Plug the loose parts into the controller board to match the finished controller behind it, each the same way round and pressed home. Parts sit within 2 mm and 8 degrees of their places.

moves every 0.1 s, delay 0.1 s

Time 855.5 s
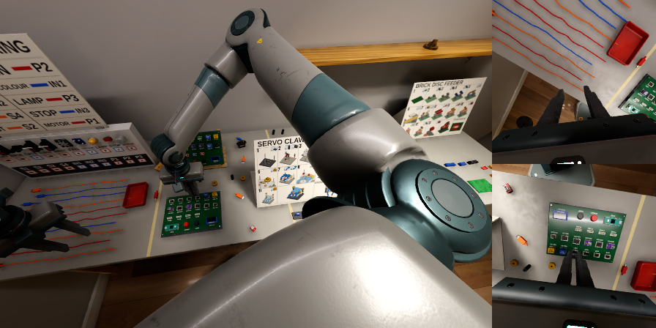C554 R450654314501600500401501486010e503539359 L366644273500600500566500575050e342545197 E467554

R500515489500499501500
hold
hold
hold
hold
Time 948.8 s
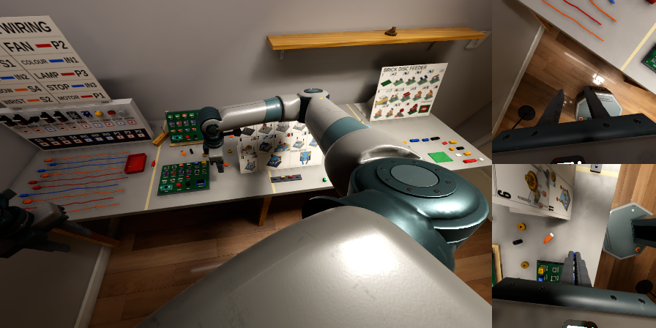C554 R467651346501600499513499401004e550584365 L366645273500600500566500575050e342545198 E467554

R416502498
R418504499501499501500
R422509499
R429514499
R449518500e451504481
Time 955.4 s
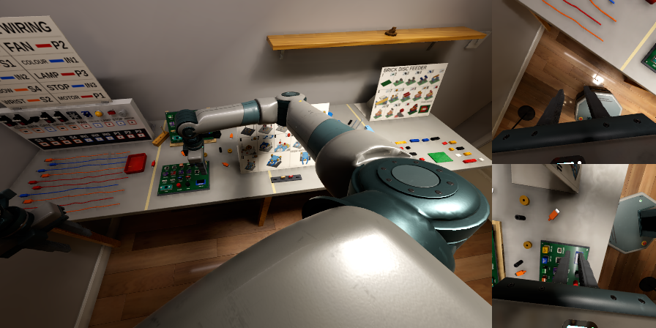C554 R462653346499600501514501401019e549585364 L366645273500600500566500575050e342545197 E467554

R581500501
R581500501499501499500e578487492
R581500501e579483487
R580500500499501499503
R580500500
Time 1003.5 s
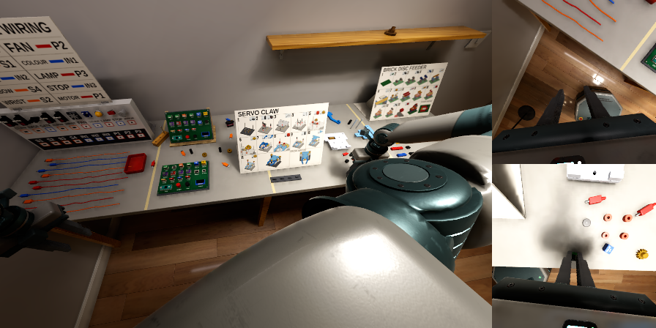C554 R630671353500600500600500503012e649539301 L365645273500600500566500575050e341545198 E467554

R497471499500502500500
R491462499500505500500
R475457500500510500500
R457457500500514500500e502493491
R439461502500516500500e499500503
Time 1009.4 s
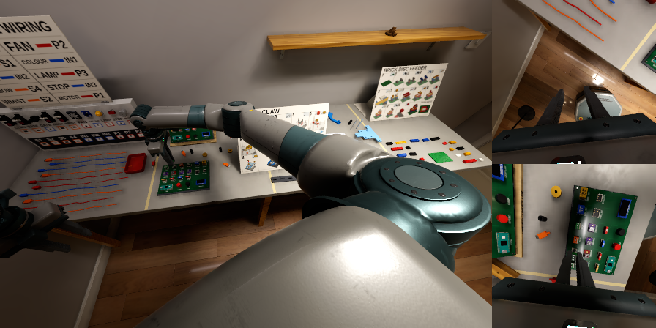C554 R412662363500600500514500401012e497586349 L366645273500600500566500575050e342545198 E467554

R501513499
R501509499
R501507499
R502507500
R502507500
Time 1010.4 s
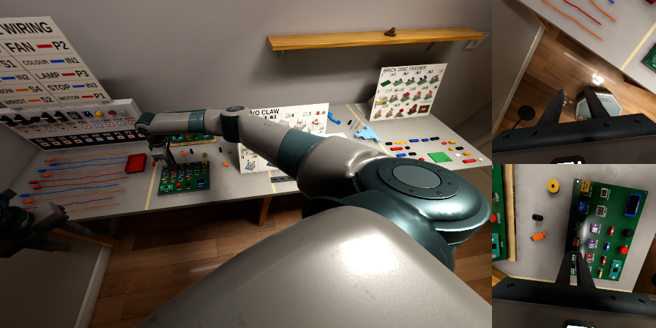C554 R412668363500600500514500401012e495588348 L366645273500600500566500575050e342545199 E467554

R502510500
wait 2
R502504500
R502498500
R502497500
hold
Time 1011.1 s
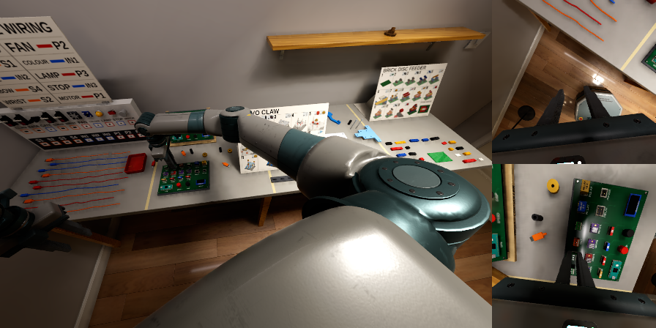C554 R412668363500600500514500401012e496587348 L366645273500600500566500575050e342545198 E467554

hold
R502497500500500500510
R502498500500500500507
hold
R501500499
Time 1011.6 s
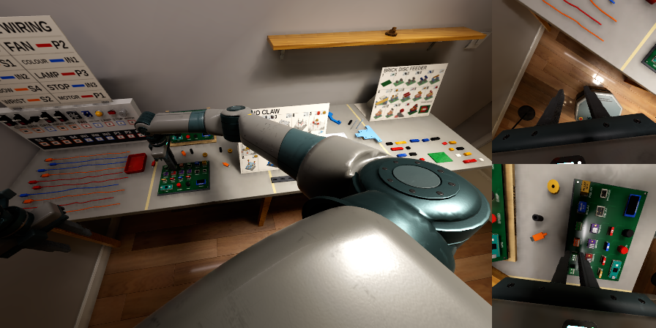C554 R412668363500600500514500401019e496587348 L366645273500600500566500575050e342545198 E467554

hold
hold
hold
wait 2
R502492500
R503483500
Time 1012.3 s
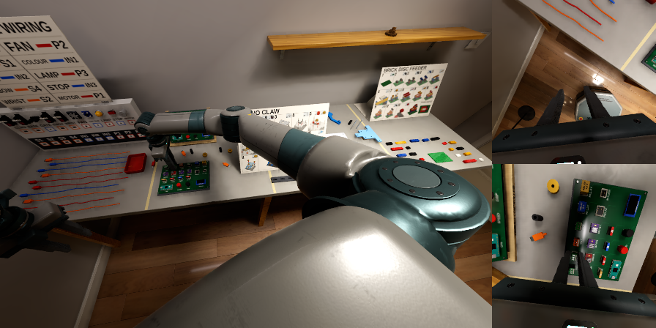C554 R412668363500600500514500401019e496587348 L366645273500600500566500575050e342545198 E467554

R511471500500496500500
R522464499500493500500
R542461499500490500500
R560462499500489500503e559487532
R574465499499488500500e571486533
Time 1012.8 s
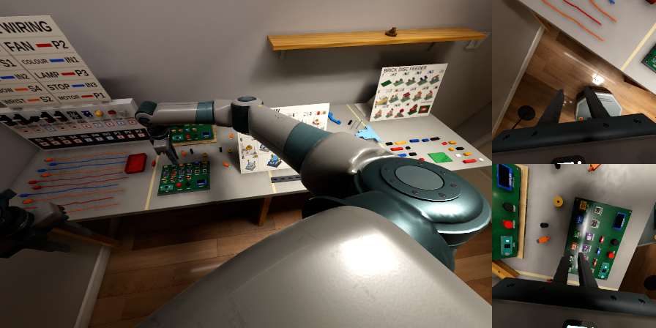C554 R424654363500600501524501403022e510582357 L366645273500600500566500575050e343545198 E467554

R580469499499489500500
R583474499499489499500
R583478498499490499500
R584480498499490499500
R584482498499491499503
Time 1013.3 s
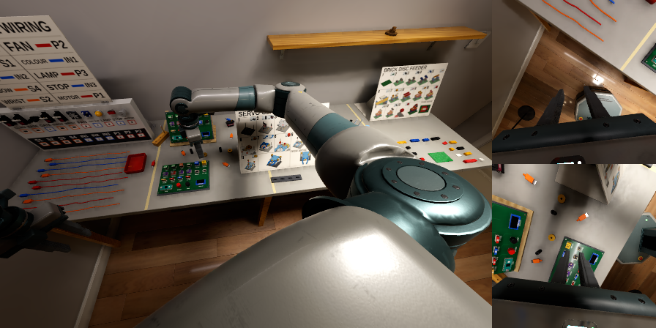C554 R458642362499600501539502408022e544577367 L366645273500600500566500575050e342545197 E467554

R585485499499491499500
R583487499499491499500
R578490498498491499500
R571493498499492499500e566485488
R567495498499492499500
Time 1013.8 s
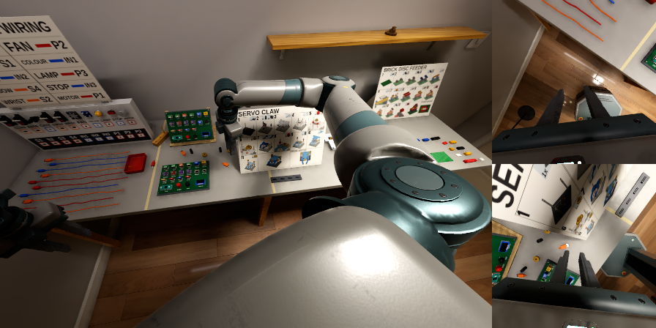C554 R491637362499600501551501414025e577572364 L366645273500600500566500575050e342545197 E467554

R567496499499492499503
R570496499499492499500
R575497499500492499500
R580499498500491499500
R583499498500491499500
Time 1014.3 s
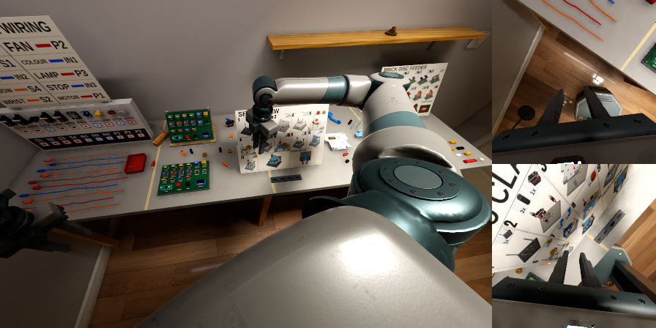C554 R522636362500600501561501421028e607565352 L366645273500600500566500575050e342545197 E467554

R584499498499491500500
R584500498499491500503
R584501499500490500500
R584502499500490499500
R584504499500490499500
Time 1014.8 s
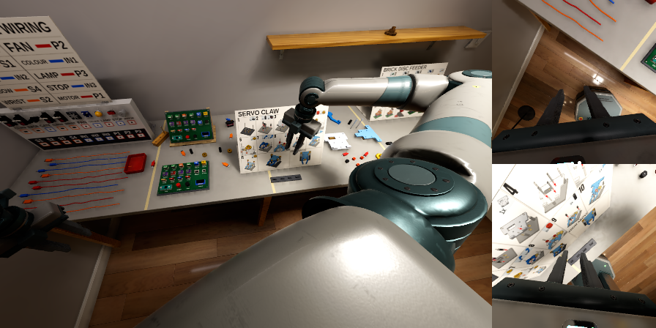C554 R558636362499600500572500431031e634552328 L366645273500600500566500575050e341545198 E467554

R583506498500491499500e536470444
R583508498500491500500e530473445
R583510498501491500500
R583512499501491500500
R583514498501490499500
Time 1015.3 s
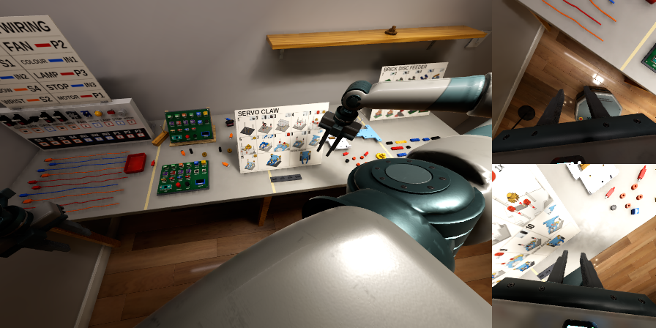C554 R594640362499600500581500441031e647539305 L365644273500600500566500575050e341545198 E467554

R582517499500490499500e510485470
R581519498500490499500e508490475
R580522499500490500500e506497482
R580524498501490500500
R575527499501489499500
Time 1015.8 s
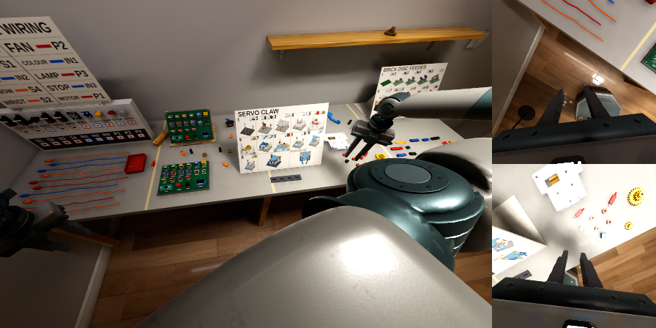C554 R628650362499600499589501454031e651535294 L365645273500600500566500575050e341545198 E467554

R568528499501488499500
R550526499501489499500
R532522499500491499500
R514513499500494499500
R505506499
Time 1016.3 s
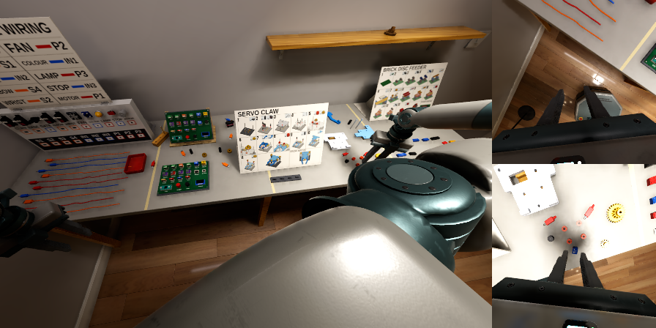C554 R649661362499600499594501467031e650539296 L365645273500600500566500575050e341545198 E467554

hold
hold
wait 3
R498499498
R497499497
hold
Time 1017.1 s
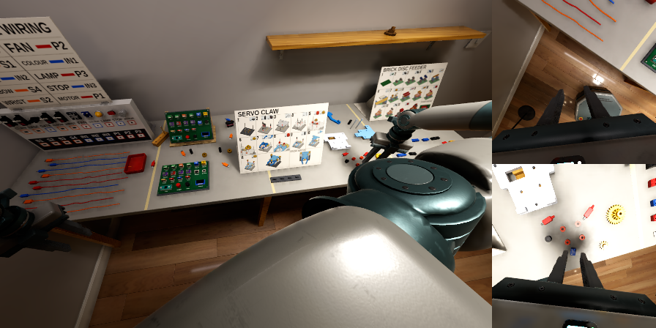C554 R649661362500600500595500468031e650539297 L365645273499600500566500575050e341545198 E467554

R499498498
hold
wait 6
R500500499
R500506500
R500513500
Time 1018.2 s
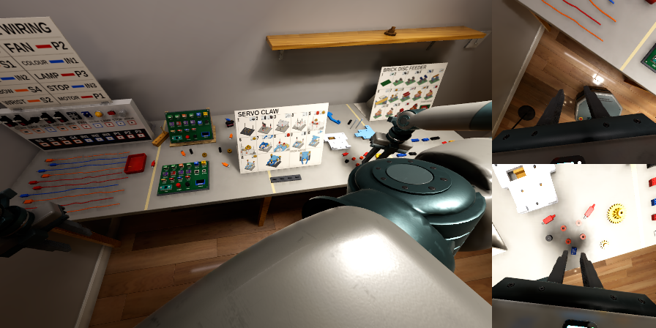C554 R649662361500600500595500468031e650539297 L365645273500600500566500575050e341545198 E467554

R500521500
R500525500
R500521500
R499514500
R500506499
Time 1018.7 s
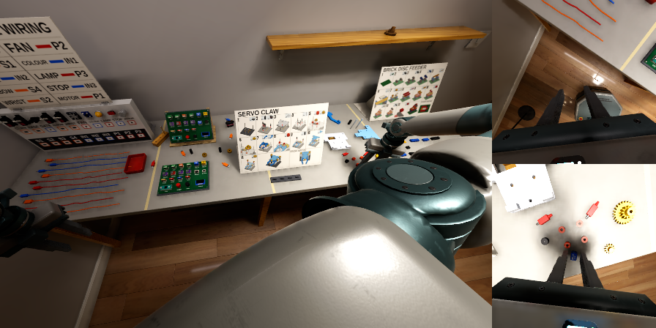C554 R648671362500600500595500468031e648542302 L365645273500600500566500575050e341545198 E467554

R500502498
hold
R500499499501500500469
hold
hold
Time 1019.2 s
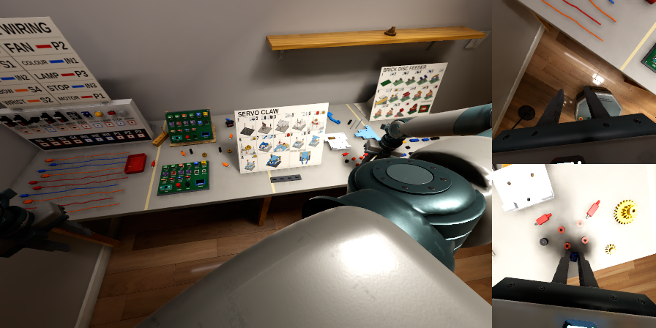C554 R649672362500600500595500468014e648543303 L365645273500600500566500575050e341545198 E467554

hold
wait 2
R499491499
R499482499
R497470499500502500500e506492482
R491461497499504500500
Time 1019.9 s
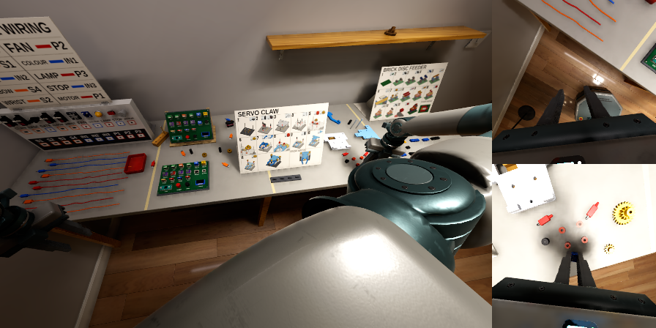C554 R648667362500600500595500467014e649541300 L365645273499600500566500575050e341545198 E467554

R474456498500508500500
R455455497500511500500
R437460497500512500500
R428464497499512500500
R423470497499512501500e497499509
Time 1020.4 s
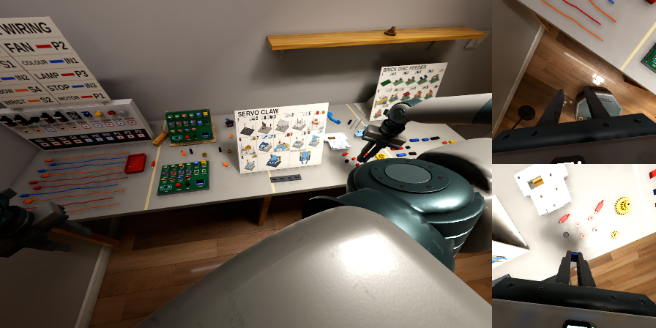C554 R629649361501600500589499454014e651534294 L365645273499600500566500575050e341545198 E467554

R421473497500511501500e496505514
R420477497500511501500e495511520
R420479497500511501500
R419483497500511501500
R418486496499511501500
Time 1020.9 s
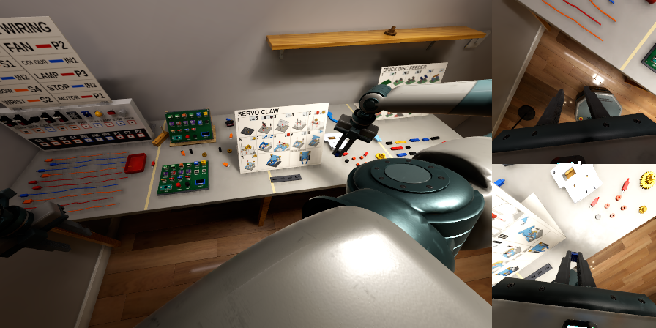C554 R595639361500600501580500440014e648538303 L365645273499600500566500575050e341545198 E467554

R417489496499510501500
R418491497500510500500
R418494497500511500500
R418496496500511500500
R417498496500511501500
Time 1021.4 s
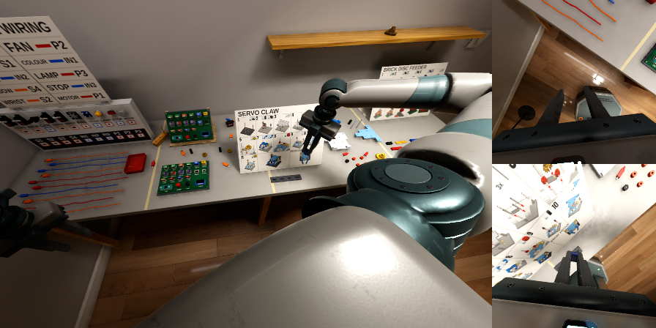C554 R560636360500600500569500428014e636551327 L365645273499600500566500575050e341545198 E467554

R417498496500511501500e441534562
R417499497500511501500e434530560
R417500497500511500500e428529557
R418502497500511500500
R418503496501510501500
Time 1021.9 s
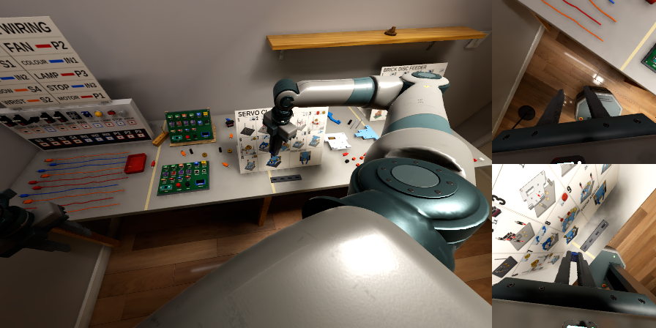C554 R524636358500600500556499417014e608565352 L366645273499600500566500575050e342545198 E467554

R418505497501510501500
R418508496501510501500
R418511497500511500500
R419514496500511501500e416520518
R420516497500511501500
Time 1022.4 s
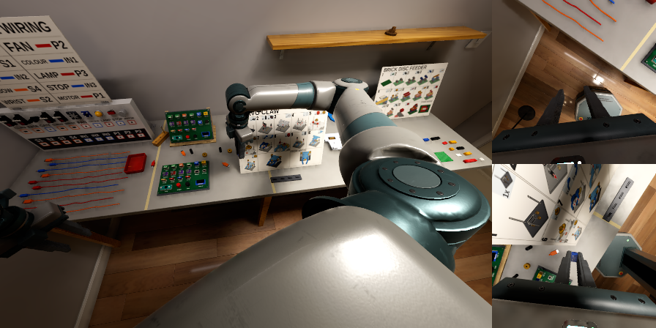C554 R488640357501600499542499409014e573575365 L366645273500600500566500575050e342545198 E467554

R421519497501511501500
R421522497501511501500
R423525497501511501500
R427528498501512501500
R435530498501512501500
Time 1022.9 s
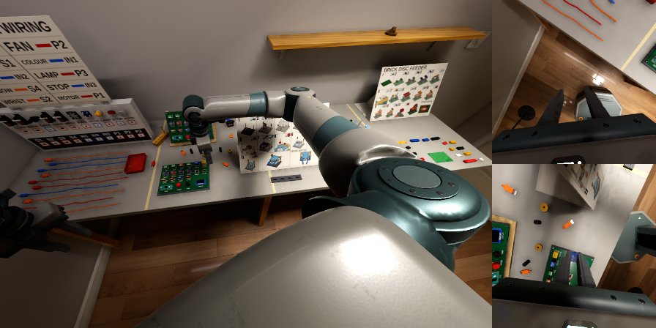C554 R454650356501600499527499404014e539584364 L366645273500600500566500575050e342545197 E467554

R453528499501511501500
R472524500501509501500
R489514501501506502500
R498507501
hold
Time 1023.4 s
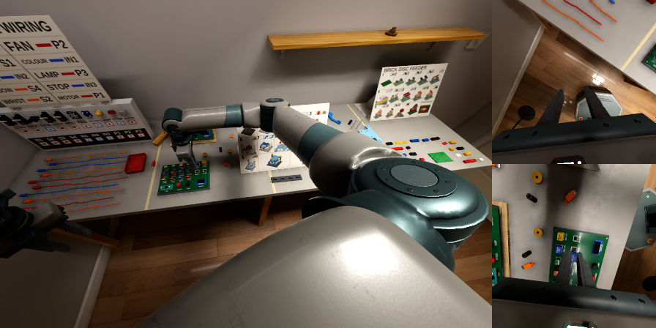C554 R441659356500600500514500401014e527589360 L366645273500600500566500575050e342545197 E467554

R502500500500500500500
hold
hold
hold
hold
hold
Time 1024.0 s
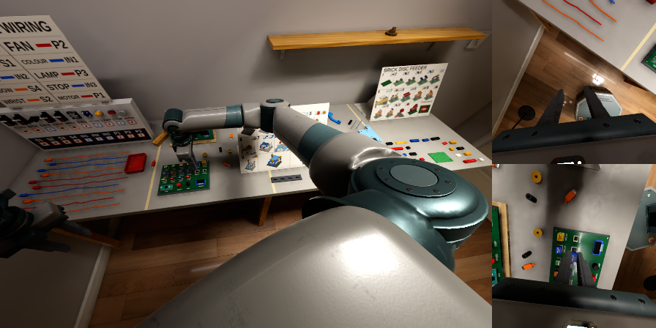C554 R441660356500600500514500401014e527589360 L366645273500600500566500575050e342545197 E467554

R502499500
R503499500
hold
R503499500
hold
hold
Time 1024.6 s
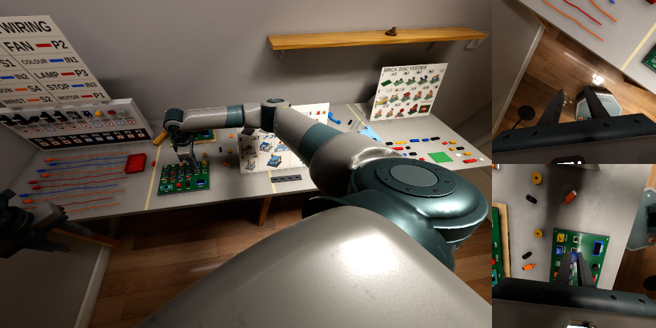C554 R442660356500600500514500401014e527589360 L366645273500600500566500575050e342545197 E467554

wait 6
R501505499
R501511499
R501516499
R501515500
R501512501
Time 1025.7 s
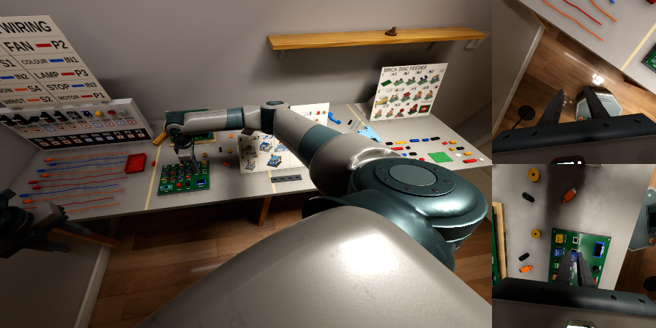C554 R442664356500600500515500401014e527591359 L366645273500600500566500575050e342545197 E467554

R501510500
R501508500e497501499
R501508499
R501506500
R501507499
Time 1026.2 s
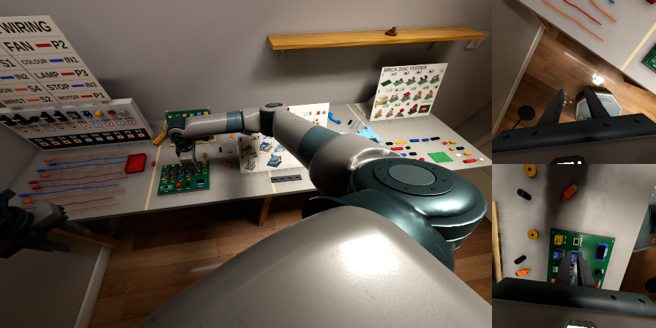C554 R442668356500600500514500401014e527592359 L366645273500600500566500575050e342545198 E467554

R501509499
R501511499
hold
R501511500
hold
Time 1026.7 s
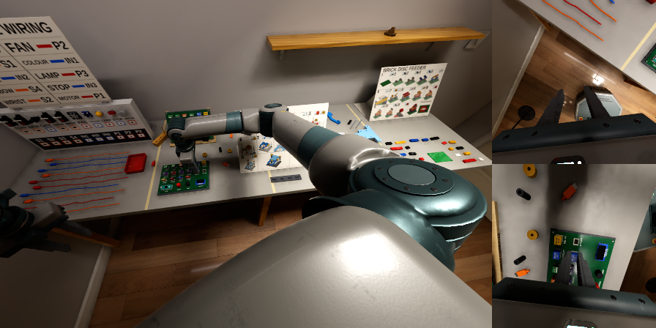C554 R441668357500600500514500401014e526593359 L366645273500600500566500575050e342545199 E467554

hold
R502504500
R502498500
R501497499
hold
R501497499
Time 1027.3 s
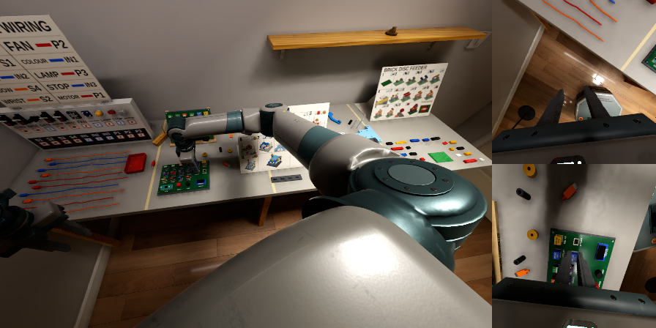C554 R442668356500600500514500401014e527592359 L366645273500600500566500575050e342545197 E467554

hold
hold
hold
R501498500500501500510
R501498500500501500507
hold
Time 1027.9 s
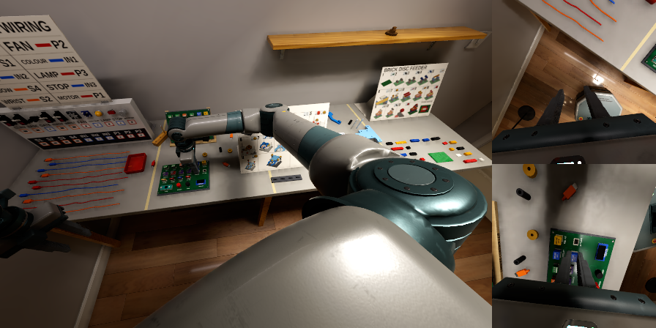C554 R442668356500600500514500401024e527592359 L366645273500600500566500575050e342545197 E467554

R502500499
hold
hold
hold
hold
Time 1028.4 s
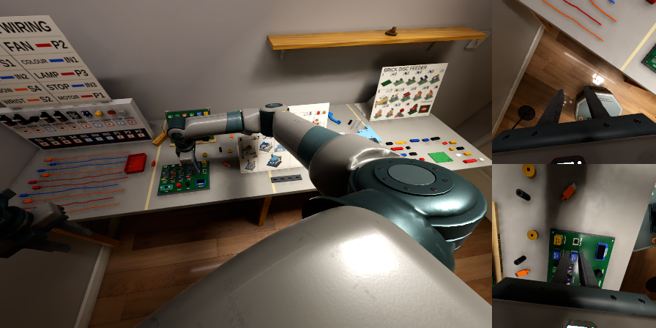C554 R442668356500600500514500401021e527592359 L366645273500600500566500575050e342545197 E467554

hold
R501493500
R502484500
R508473499500504500500
R518467497500509500500
R538469495500513500500
R557474492500515500503
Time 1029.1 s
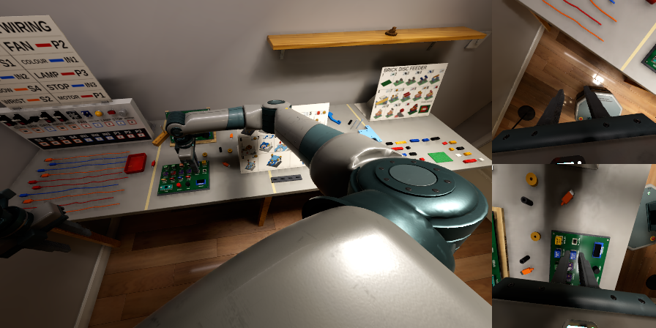C554 R445659356500600500507500400021e532589361 L366645273500600500566500575050e342545197 E467554

R573483491499515500500
R580488492499514500500e575493505
R583493494499513500500
R582495496499512499500
R578496497499511499500
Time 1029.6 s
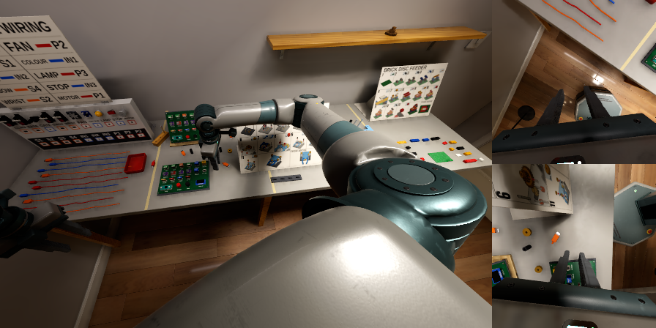C554 R475653353499600501486501401024e564586363 L366645273500600500566500575050e342545197 E467554

R573496499499511499503
R570496500500511500500
R570496502500512500500
R573496503500513500500
R575496504500514499503
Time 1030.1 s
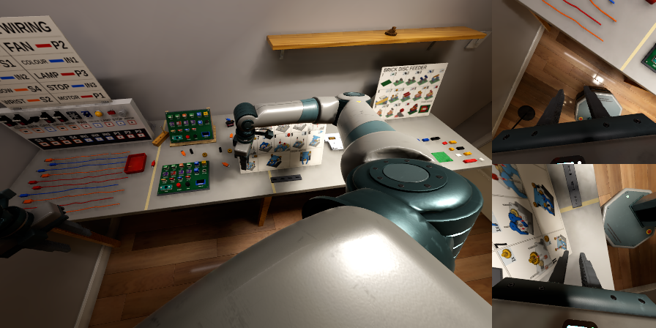C554 R506651353499600501470500405027e596579355 L366645273500600500566500575050e342545197 E467554

R579497506500514499500
R581497507500515499500
R582498509500516500500
R582498509500516500500
R581499511500517500500
